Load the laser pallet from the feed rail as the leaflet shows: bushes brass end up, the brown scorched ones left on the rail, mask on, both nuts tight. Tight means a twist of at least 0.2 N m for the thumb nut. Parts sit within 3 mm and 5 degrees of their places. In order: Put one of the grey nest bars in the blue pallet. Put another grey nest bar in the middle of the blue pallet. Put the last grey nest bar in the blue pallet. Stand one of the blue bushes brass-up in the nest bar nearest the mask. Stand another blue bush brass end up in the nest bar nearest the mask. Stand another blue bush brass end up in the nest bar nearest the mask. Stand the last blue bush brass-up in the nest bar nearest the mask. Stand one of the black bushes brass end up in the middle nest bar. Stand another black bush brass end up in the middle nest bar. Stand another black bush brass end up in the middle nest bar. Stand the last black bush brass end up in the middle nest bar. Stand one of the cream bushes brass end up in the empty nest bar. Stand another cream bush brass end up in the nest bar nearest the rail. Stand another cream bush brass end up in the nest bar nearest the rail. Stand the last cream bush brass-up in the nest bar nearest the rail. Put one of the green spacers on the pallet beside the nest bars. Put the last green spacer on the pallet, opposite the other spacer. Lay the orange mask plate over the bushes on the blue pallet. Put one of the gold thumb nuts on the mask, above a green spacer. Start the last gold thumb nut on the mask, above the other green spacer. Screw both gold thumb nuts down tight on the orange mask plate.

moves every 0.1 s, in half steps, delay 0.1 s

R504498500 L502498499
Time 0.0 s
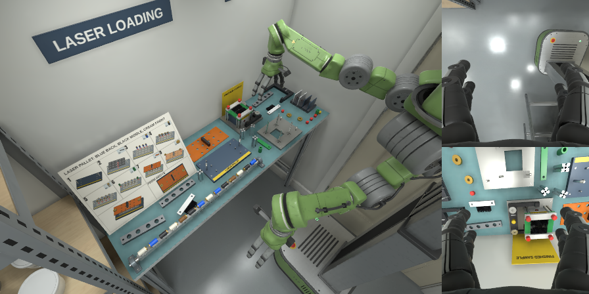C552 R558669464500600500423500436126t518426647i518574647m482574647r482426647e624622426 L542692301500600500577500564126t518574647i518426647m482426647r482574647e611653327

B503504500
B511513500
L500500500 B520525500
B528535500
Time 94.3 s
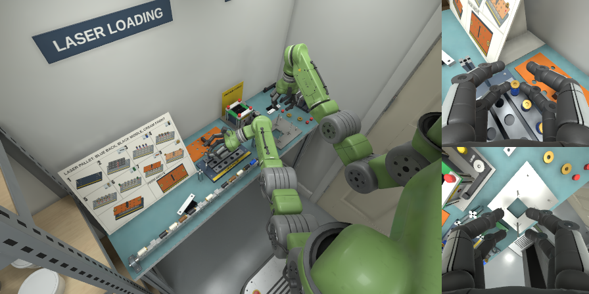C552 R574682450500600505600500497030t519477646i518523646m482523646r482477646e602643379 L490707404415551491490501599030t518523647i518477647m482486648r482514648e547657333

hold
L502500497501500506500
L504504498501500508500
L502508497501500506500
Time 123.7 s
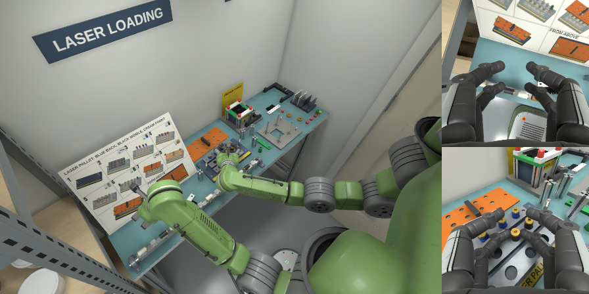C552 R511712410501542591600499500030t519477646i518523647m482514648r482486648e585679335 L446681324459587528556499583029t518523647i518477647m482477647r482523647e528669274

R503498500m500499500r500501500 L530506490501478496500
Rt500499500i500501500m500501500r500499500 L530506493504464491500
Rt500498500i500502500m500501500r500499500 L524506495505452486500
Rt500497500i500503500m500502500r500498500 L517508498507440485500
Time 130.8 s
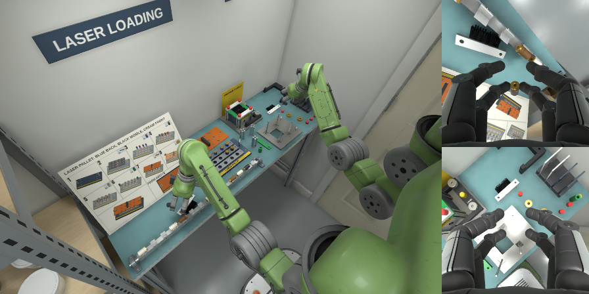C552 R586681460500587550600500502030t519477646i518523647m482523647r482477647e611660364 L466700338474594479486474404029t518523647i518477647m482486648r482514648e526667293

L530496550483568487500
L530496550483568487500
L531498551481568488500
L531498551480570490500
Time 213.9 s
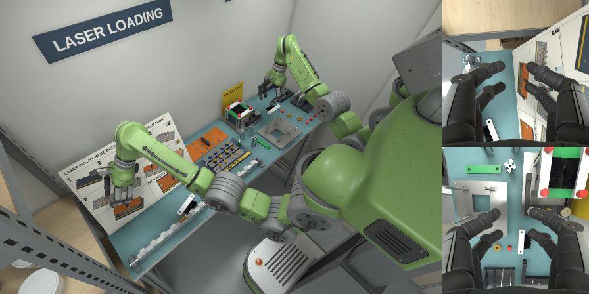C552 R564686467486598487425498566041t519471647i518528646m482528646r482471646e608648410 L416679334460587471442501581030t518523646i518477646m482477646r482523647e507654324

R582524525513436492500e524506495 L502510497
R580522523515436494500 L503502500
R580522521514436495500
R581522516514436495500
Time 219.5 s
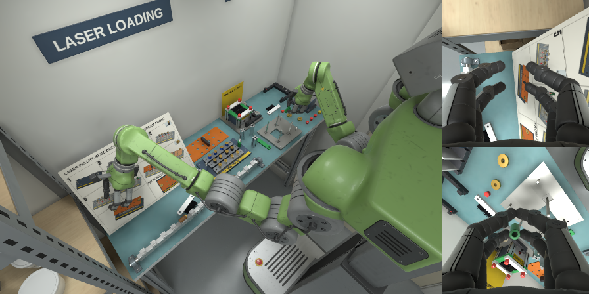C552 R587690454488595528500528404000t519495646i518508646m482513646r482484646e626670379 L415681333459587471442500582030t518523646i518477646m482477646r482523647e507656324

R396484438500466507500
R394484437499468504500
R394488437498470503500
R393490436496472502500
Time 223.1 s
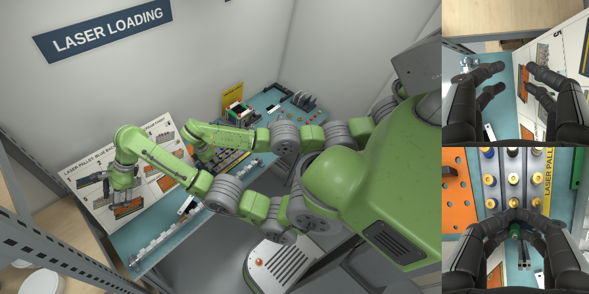C552 R491713391517597515567500425000t519495646i518508646m482513646r482484646e558651374 L415681333459587471442500582030t518523646i518477646m482477646r482523647e507656324

hold
R506500499
hold
hold
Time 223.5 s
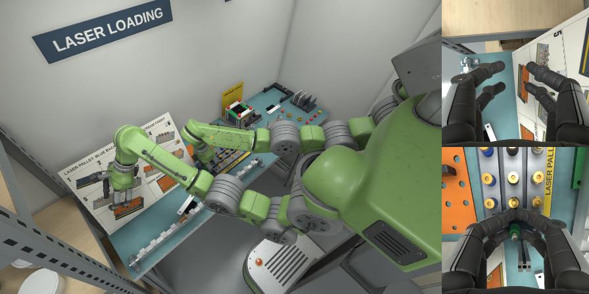C552 R491714391516597515567500425000t519495646i518508646m482513646r482484646e558652374 L415681333459587471442500582030t518523646i518477646m482477646r482523647e507656324

Lt500503500i500497500m500497500r500503500
R503498500t500497499i500501499m500498499r500502499
R503496500t500488500i500510500m500505500r500497500 Lt500503500
R504494501t500482500i500516500m500509500r500494500 L506498502
R504488501t500485501i500514501m500509500r500493500 L515494517501500498500
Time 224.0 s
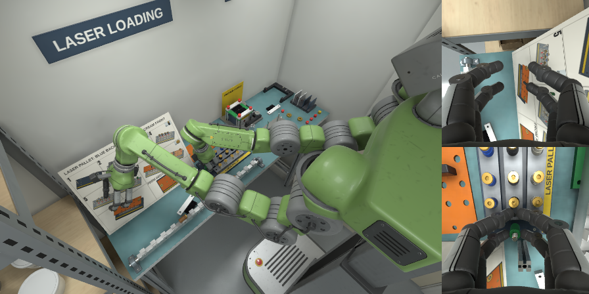C552 R491713391517597515567500425009t519487646i518512646m482515646r482483646e558651374 L415681333459587471442500582035t518526646i518474646m482474646r482526647e507656324

R506480499 L529490535504496498500
R511468506t500498500r500498500 L543488553510490493500
R519456517499500502500 L554490568515484487500
R537450538t500501500 L562492580523478483500
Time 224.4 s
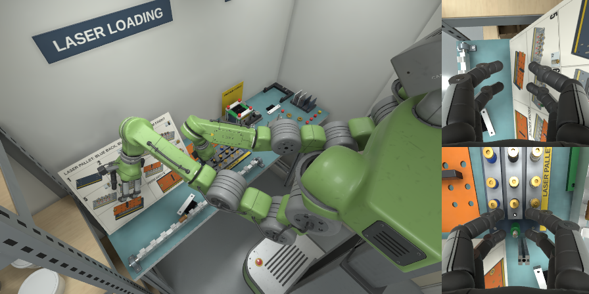C552 R492708392516598515567501425031t519476646i518523646m482523646r482477646e558650374 L422680342464590474438498578036t518526646i518474646m482474646r482526647e508654326

R554450558498502503500 L570494586531472483500
R569454578 L573496589534466485500
R584462591497502500500 L577498587535462487500e516490515
R587468597497502500500 L580500586533462493500
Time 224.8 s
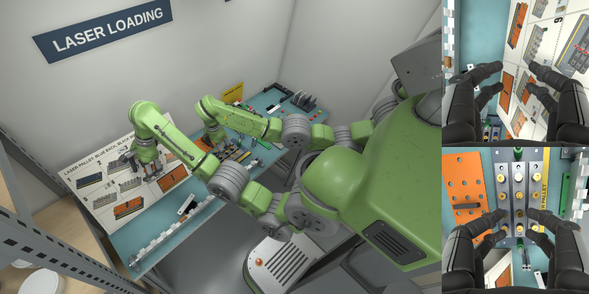C552 R504698406513598513566501425030t519477646i518523646m482523646r482477646e568650379 L437679362479597489421490561036t518526646i518474646m482474646r482526647e510650331

R589472598499500502500 L584500584528460499500
R590478599502500501500 L588502582519458505500
R589478598 L590498583507458510500
R589480598504500498500 L590502586494456511500
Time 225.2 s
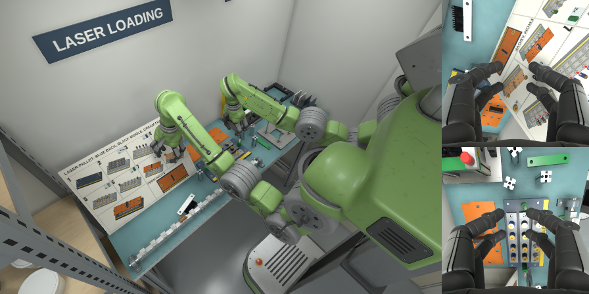C552 R522692428511599513566502425030t519477646i518523646m482523646r482477646e582649388 L455679381479598500407480532036t518526646i518474646m482474646r482526647e518654335

R590482599505500496500 L587508587486454509500
R590486599505500496500e537506533 L577516587485450503500
R590488599 L566526585488448496500
R589490598502500497500 L553538583497446490500
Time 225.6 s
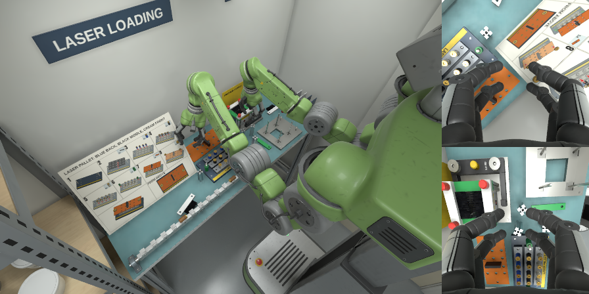C552 R542689450512598515566504425030t519477646i518523646m482523646r482477646e593649394 L473682400477596482403476498036t518526646i518474646m482474646r482526647e526651348

R588494595502498494500 L541546579508444489500e480482563
R582500587 L531556574520444487500e479506544
R573504579501500496500 L524562571526448489500
R560510563499500494500 L518566562526454492500
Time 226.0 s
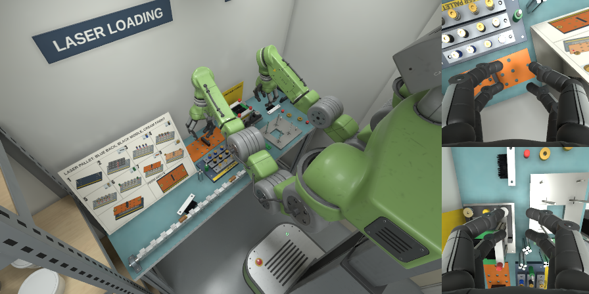C552 R560689470514598516567502425030t519477646i518523646m482523646r482477646e599649403 L482694418494598481411486457036t518526646i518474646m482474646r482526647e524646362

R546516548 L513564552526460495500
R529524527500500497500 L509564537524472498500e499548494
R514520511 L506558525520482500500
R504512501 L504546511513488500500
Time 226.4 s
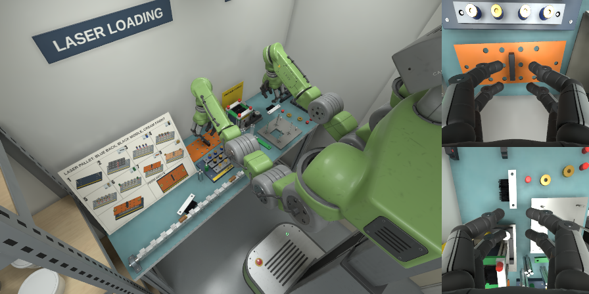C552 R569693480517598514566499425030t519477646i518523646m482523646r482477646e602650409 L485708429500600495426497433036t518526646i518474646m482474646r482526647e522658365

L499532502
L498516499
L500504497504500501500
L500498497
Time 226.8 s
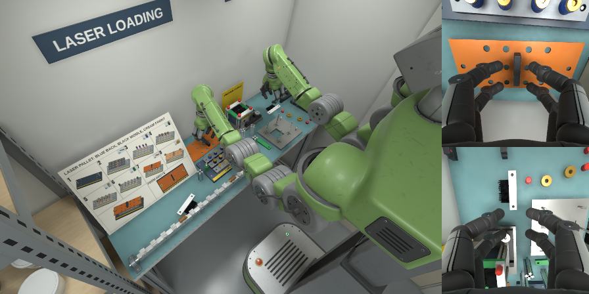C552 R569694480517598514567500425030t519477646i518523646m482523646r482477646e602651409 L485714431500600499428499430036t518526646i518474646m482474646r482526647e523662364

hold
hold
hold
L499498494
R500498497
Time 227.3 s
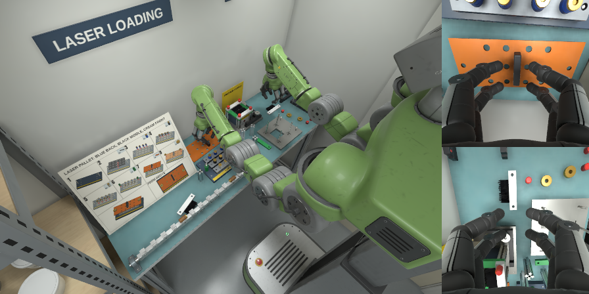C552 R569694480517598515566500425030t519477646i518523646m482523646r482477646e602651409 L485714431500600500428500430036t518526646i518474646m482474646r482526647e523663364

R499498494
L500498497
hold
R501498498
L501506496t500495500i500504500m500504500r500495500
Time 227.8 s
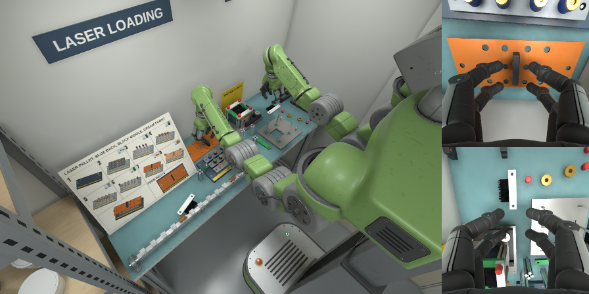C552 R569694480517598515566500425030t519477646i518523646m482523646r482477646e602651409 L485714430500600500428500430036t518526646i518474646m482474646r482526647e523663363

L501520496
L501526496498500499500i500504500m500504500r500495500
L501520496t500496500i500504500m500504500r500495500
L502512497t500496500i500504500m500504500r500495500
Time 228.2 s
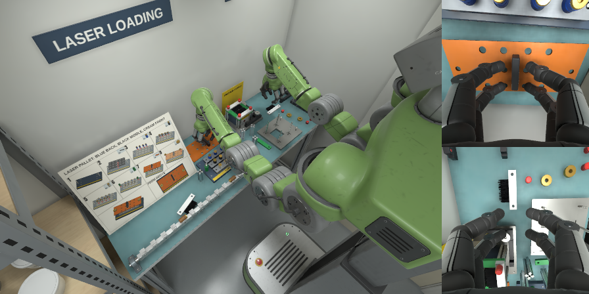C552 R569694480517598515566500425030t519477646i518523646m482523646r482477646e602651409 L485718430500600499428500430028t518522646i518478646m482477646r482522647e523664363

L502508497t500496500i500504500m500504500r500495500
Lt500496500i500504500m500504500r500495500
Lt500496500i500504500m500504500r500495500
L500498497t500496500i500504500m500504500r500495500
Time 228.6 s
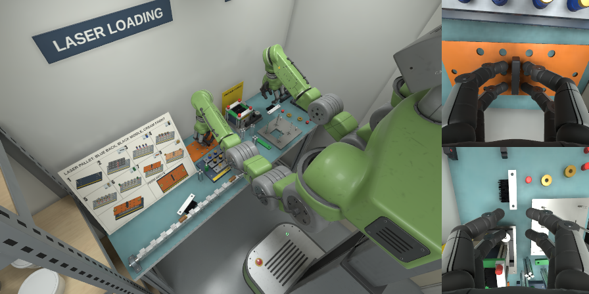C552 R569694480517598515566500425030t519477646i518523646m482523646r482477646e602651409 L485720430500600499428500430019t518517646i518482646m482482646r482516647e523665363

Lt500496500i500504500m500504500r500495500
Lt500496500i500504500m500504500r500495500
Lt500496500i500504500m500504500r500500499
Lt500499500i500501500m500501500r500498499
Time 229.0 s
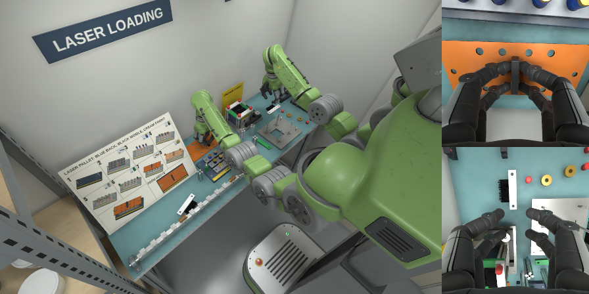C552 R569694480517598515566500425030t519477646i518523646m482523646r482477646e602651409 L485720430500600499428500430010t518512647i518486647m482486647r482512647e523665363

Lt500494497i500510496m500509496r500488495
L502494497t500487493i500518491m500518491r500479490
L502486497t500483492i500524488m500524488r500474487
L502474497r500476487
L505462494t500485493r500477488
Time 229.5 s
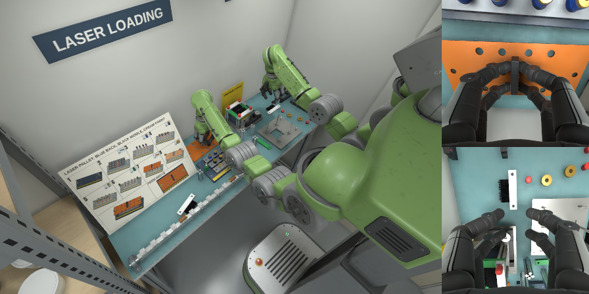C552 R569694480517598514566500425030t519477646i518523646m482523646r482477646e602651409 L485719430501600499428500430006t518510646i518488646m482487646r482510646e523665363

L515452487497496500500
L531446473490494500500
L546444457488494499500
L556444440489496502500
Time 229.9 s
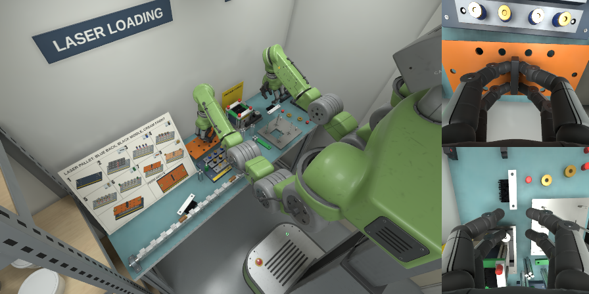C552 R569694480517598514566500425030t519477646i518523646m482523646r482477646e602651409 L488710427500600496430498429006t518510646i518488646m482487646r482510646e525663362

L559452432493500502500
L558460434500506500500
L549476439507510498500
L540494447508510496500
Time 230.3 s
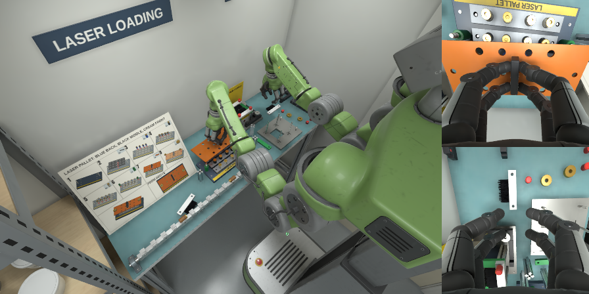C552 R569694480517598514566500425030t519477646i518523646m482523646r482477646e602651409 L501700414499600494430495429006t518510646i518488646m482487646r482510646e533662351

L528510463505508496500
L513518482
L505516494500502500500
L502506497500500500500
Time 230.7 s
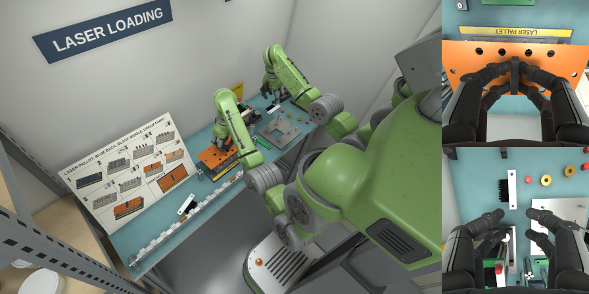C552 R569694480517598514566500425030t519477646i518523646m482523646r482477646e602651409 L507701406500600500426500433006t518510646i518488646m482488646r482510646e538666341

hold
L502496497
hold
hold
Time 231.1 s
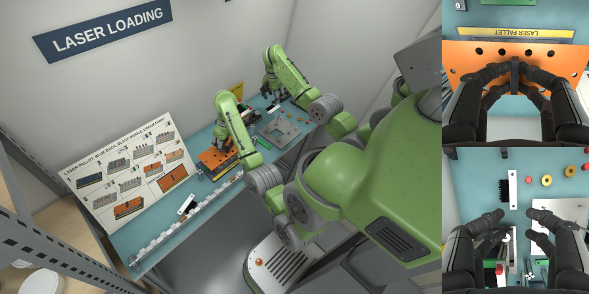C552 R569694480517598514566500425030t519477646i518523646m482523646r482477646e602651409 L507702406500600500426500433006t518510646i518488646m482488646r482510646e538667341

L497498498
L497500498
L498502496
L500502497500498500500e496498502
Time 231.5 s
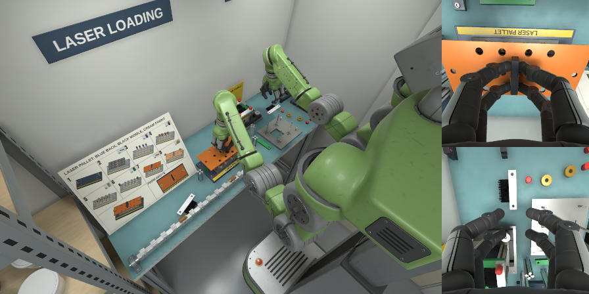C552 R569694480517598514566500425030t519477646i518523646m482523646r482477646e602651409 L507703406500600500426500433006t518510646i518488646m482488646r482510646e538667341

L501504498e496496502
L501506498e497500500
L501510496e497504500
L501512496e498506499
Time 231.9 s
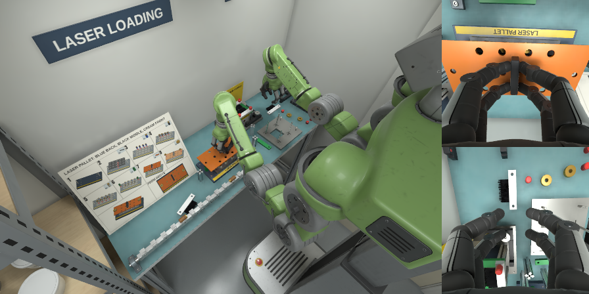C552 R569694480517598514566500425030t519477646i518523646m482523646r482477646e602651409 L506704406500600499426500432006t518510646i518488646m482488646r482510646e538667341

L501512498e497506500
L501512498e499504502
L502510497e497502500
L502510497e497502500
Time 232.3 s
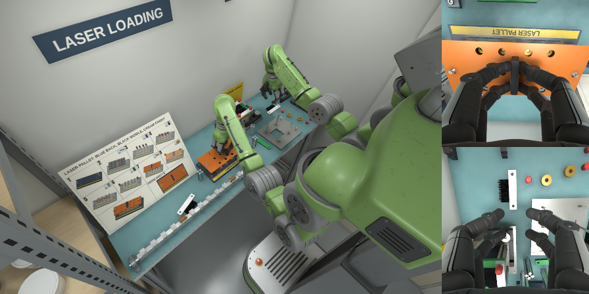C552 R569694480517598514567500425030t519477646i518523646m482523646r482477646e602651409 L506707406500600499426500432006t518510646i518488646m482487646r482510646e539669340

Le497500500
hold
hold
Li500523488r500478489
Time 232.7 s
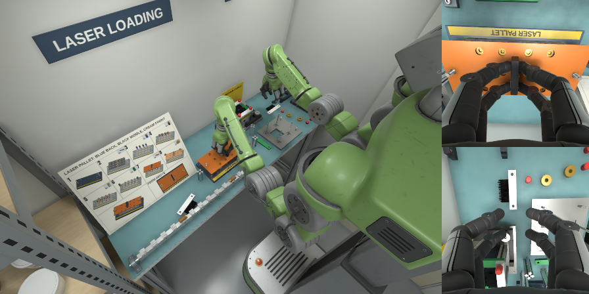C552 R569694480517598515566500425030t519477646i518523646m482523646r482477646e602651409 L507709406500600499426500432006t518510646i518488646m482488646r482510646e539669340

R504498498t500502500i500498500m500498500r500502500 L500500497t500489495i500518492m500518492r500483493
R522496494i500496499m500497499r500503499 Lt500496499i500506498m500506498r500494498
R544498488499498502500t500507498i500489497m500490497r500510497 L500498497t500501500i500499500m500499500r500501500
R566512482491492506500t500501500i500498500m500499500r500501500 Lt500501500i500499500m500499500
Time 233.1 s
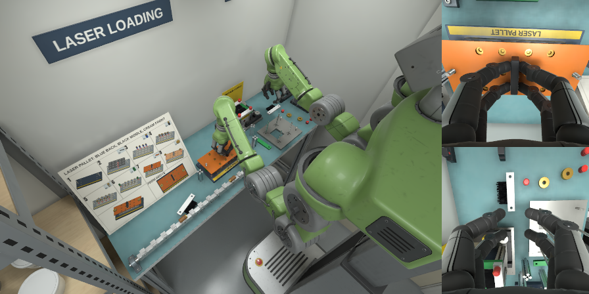C552 R572694479516598515567500425026t519479646i518521646m482521646r482479646e603651409 L507709406500600499426500433007t518511646i518487646m482487646r482510647e539669340

R582526482486488509500t500505499i500493499m500494499r500507499 L501496498t500502500i500499500m500499500r500502500
R596542480486482512500t500497501i500505502m500504502r500496502e558540476 L501488498t500502500i500498500m500498500r500502500
R605552477488478513500i500504501e562558472 L500480497t500506500i500495500m500495500r500507500e498474499
R604552476490478513500e555552471 L495470494500502500500t500509500i500491500m500491500r500510500
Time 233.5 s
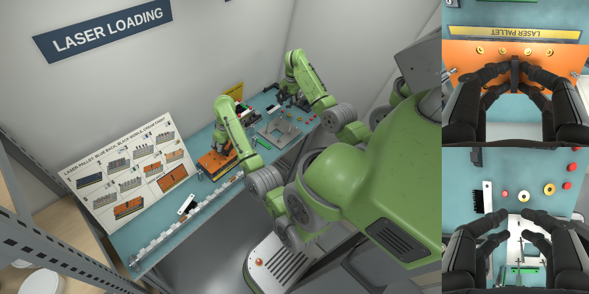C552 R591701475507599507575499434020t519481646i518517646m482518646r482483646e615657403 L506707406500600499426500432013t518513646i518485646m482484646r482513647e539668340

R591546479491480508500e544538476 L482462487500506503500t500508500i500493500m500493500
R569548482492486504500e529530485 L459466474501508508500t500505500i500496500m500496500
R544546488493490502500e517522491 L435472460500510513500
R522538491e508516496 L417480447500508510500r500501500
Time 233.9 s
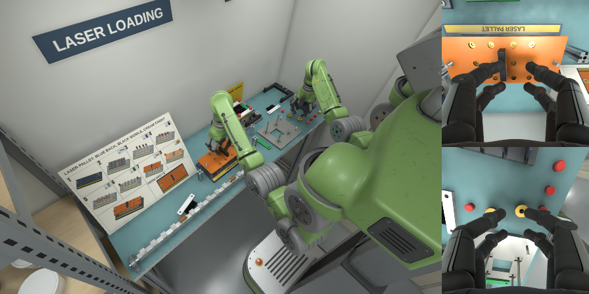C552 R609712471500600501583501444025t519479646i518521646m482521646r482480647e625667397 L500700402496600500423497436029t518522646i518477647m482477646r482522647e538662338

R508528496498498499500 L407486434501500508500r500501500
R502514497 L407486424502490504500
L411484419501484498500
L412482418500478493500
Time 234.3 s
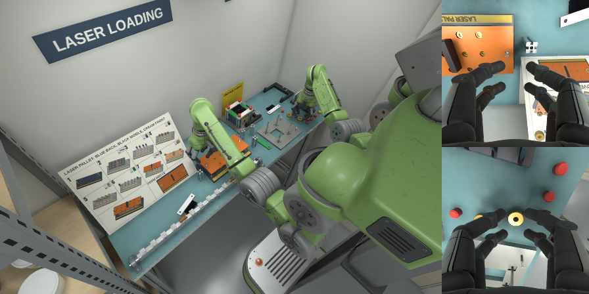C552 R611718471500600500584500446026t519479646i518521646m482521646r482480647e626669397 L480697388492600501425495434029t518523646i518477647m482477646r482523647e533661332

L413480416502478491500
L412480418502484491500
L412484421500492493500
L417488427498502496500
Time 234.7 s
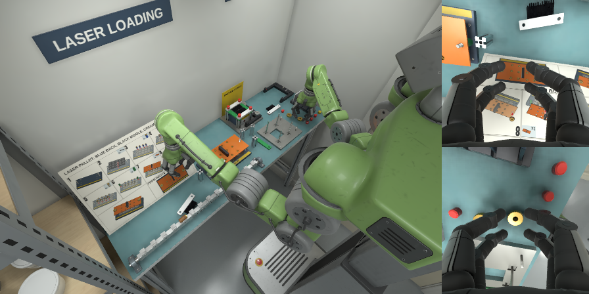C552 R611717471500600500584500446026t519479646i518521646m482521646r482480647e626669397 L460693370499600502434501425029t518523646i518477647m482477646r482523647e523656328

L426490436498510499500
L439496448497512500500
L450502460496514502500
L468508473498512503500
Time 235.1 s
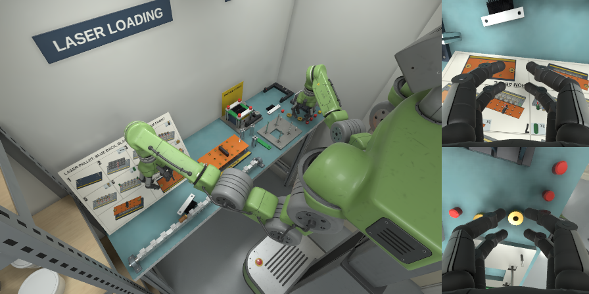C552 R610717471500600500584500446026t519479646i518521646m482521646r482480647e626669397 L445692357502600500429501429029t518523646i518477647m482477646r482523647e512651325

L482510484499508502500
L493506492
hold
hold
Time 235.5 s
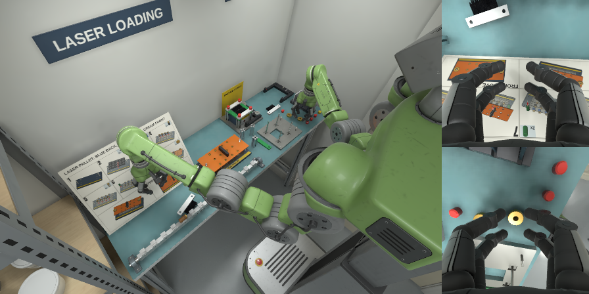C552 R610717471500600500584500446026t519479646i518521646m482521646r482480647e626669397 L440694354501600499426501433029t518523646i518477647m482477646r482523647e508650324

hold
hold
L502500501
R503500500 L503500502
hold
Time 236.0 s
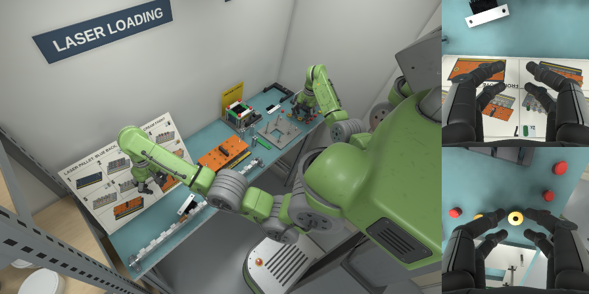C552 R611717471500600500584500446026t519479646i518521646m482521646r482480647e626669397 L441694354501600499426500433029t518523646i518477647m482477646r482523647e508651324

hold
hold
R501508498t500504500i500495500m500495500r500505500
R501518498
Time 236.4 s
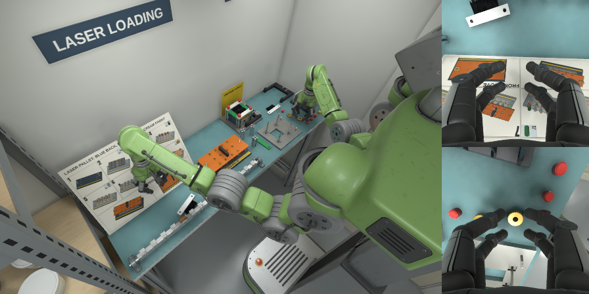C552 R611718471500600500584500446025t519479646i518521646m482521646r482480647e626669397 L441694354501600499426500433029t518523646i518477647m482477646r482523647e508651324

R503518500t500505500r500505500
R503514500t500504500i500495500m500495500r500505500
Rt500504500i500495500m500495500r500505500
R501502498t500504500i500495500m500495500r500505500
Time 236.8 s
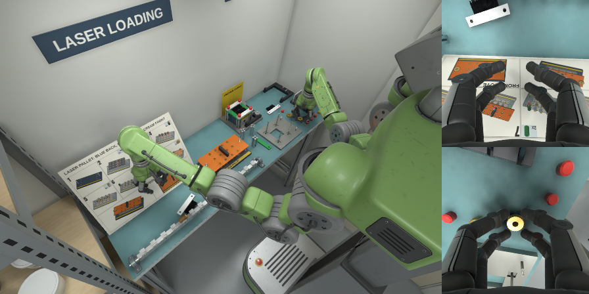C552 R611722471500600500584500446014t519485646i518515647m482515647r482486647e626671396 L441694354501600499426500433029t518523646i518477647m482477646r482523647e508651324

Rt500504500i500495500m500495500r500505500
Rt500504500i500495500m500495500r500505500
Rt500504500i500495500m500495500r500505500
Rt500504500i500495500m500495500r500505500
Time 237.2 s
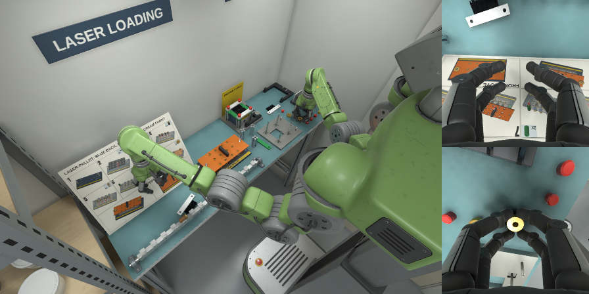C552 R611722471500600500584500446003t519490646i518509647m482509647r482491647e626672396 L441694354501600499426500433029t518523646i518477647m482477646r482523647e508651324

Rt500504500i500496500m500496500
R501492498t500502499i500496498m500496498r500504498
R501482498t500507496i500488494m500488494r500513494
R500466497t500512494i500481490m500481490r500520490
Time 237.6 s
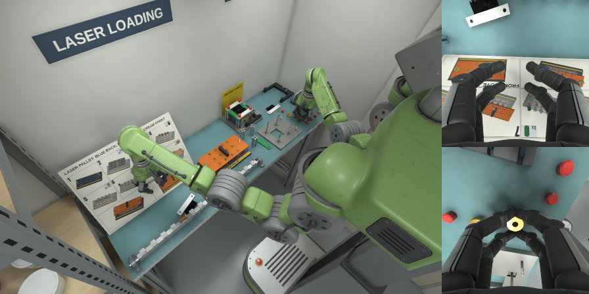C552 R611721471500600500584500446000t519493647i518506647m482507647r482493647e626671396 L441694354501600499426500433029t518523646i518477647m482477646r482523647e508651324

R495450494504498498500t500514493i500479489m500479489r500522488
R484434485509492494500r500521489
R468422473514488491500t499511495i500484491r500518490e488486476
R446422456521482486500e482508461 Le503492500
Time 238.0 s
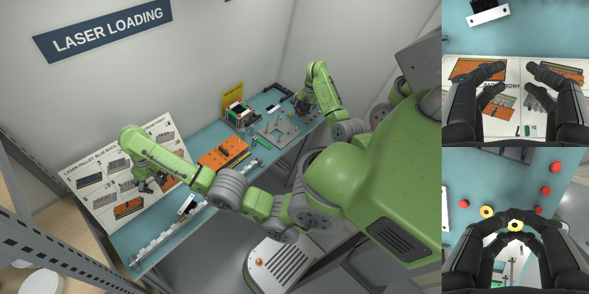C552 R608709469503600505586500449000t519495645i518502645m482503645r482497646e626667394 L441694355501600499426500433029t518523646i518477647m482477646r482523647e508651324

R425430440528476483500
R411444432531476483500
R405460427528478486500
R400476426524482488500
